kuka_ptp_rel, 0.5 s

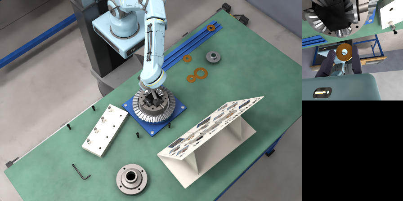R joints 3 43 -39 78 -21 103 108, 517 -245 156, -40 0 -92, 0 -100 0, 44. Torso joints 486. Base. Camera 1175 -712 1453, -39 30 -87, 66 75 -4

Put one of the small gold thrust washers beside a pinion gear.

PTP_REL {A1 0.18, A2 3.23, A3 0.44, A4 -0.44, A5 -0.12, A6 -0.19, A7 0.14}
GRIP(38.0)
